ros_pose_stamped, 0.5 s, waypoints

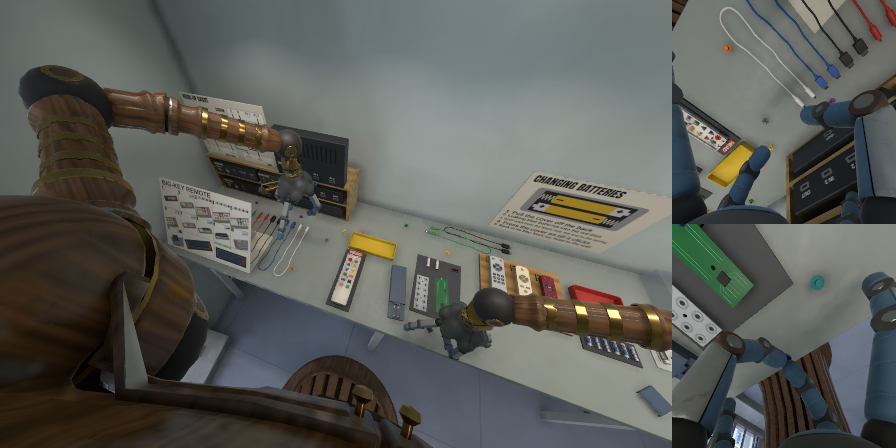R 381 -249 49, 0 0 -100, -99 -14 0, 1, tips 0 -10 163, 122 0 174, 0 11 163, -121 0 174. L 602 357 189, -1 0 -100, 1 100 0, 60, tips 0 40 171, 146 0 158, 0 -40 171, -147 0 157. Base. Head 20 52. Camera 106 26 840, 58 21 -79, 34 -94 0
right_pose: {position: {x: 0.3807, y: -0.2487, z: 0.0492}, orientation: {x: 0.756, y: -0.655, z: -0.002, w: 0.002}}
right_gripper: {position: 0.0007}
right_thumb: {thumb_x: 0.0000, thumb_y: -0.0096, thumb_z: 0.1634}
right_index: {index_x: 0.1221, index_y: -0.0002, index_z: 0.1737}
right_middle: {middle_x: 0.0000, middle_y: 0.0107, middle_z: 0.1631}
right_ring: {ring_x: -0.1211, ring_y: 0.0001, ring_z: 0.1744}
left_pose: {position: {x: 0.6025, y: 0.3570, z: 0.1894}, orientation: {x: -0.004, y: -1.000, z: -0.002, w: 0.006}}
left_gripper: {position: 0.0599}
left_thumb: {thumb_x: 0.0000, thumb_y: 0.0400, thumb_z: 0.1710}
left_index: {index_x: 0.1457, index_y: 0.0000, index_z: 0.1577}
left_middle: {middle_x: 0.0000, middle_y: -0.0395, middle_z: 0.1706}
left_ring: {ring_x: -0.1468, ring_y: -0.0002, ring_z: 0.1568}
base: {forward: 0.0000, left: 0.0000, turn_left: 0.000}
head: {pan: 0.349, tilt: 0.900}

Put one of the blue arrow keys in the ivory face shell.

right_pose: {position: {x: 0.4518, y: -0.0690, z: 0.0538}, orientation: {x: 0.767, y: -0.642, z: 0.002, w: -0.001}}
right_gripper: {position: 0.0003}
right_thumb: {thumb_x: 0.0000, thumb_y: -0.0059, thumb_z: 0.1607}
right_index: {index_x: 0.1219, index_y: -0.0002, index_z: 0.1738}
right_middle: {middle_x: 0.0001, middle_y: 0.0049, middle_z: 0.1596}
right_ring: {ring_x: -0.1215, ring_y: 0.0001, ring_z: 0.1749}
left_pose: {position: {x: 0.6053, y: 0.3578, z: 0.1900}, orientation: {x: -0.003, y: -1.000, z: -0.001, w: 0.001}}
left_gripper: {position: 0.0603}
left_thumb: {thumb_x: 0.0000, thumb_y: 0.0401, thumb_z: 0.1708}
left_index: {index_x: 0.1459, index_y: 0.0000, index_z: 0.1575}
left_middle: {middle_x: 0.0000, middle_y: -0.0394, middle_z: 0.1709}
left_ring: {ring_x: -0.1588, ring_y: 0.0002, ring_z: 0.1418}
head: {pan: 0.347, tilt: 0.900}
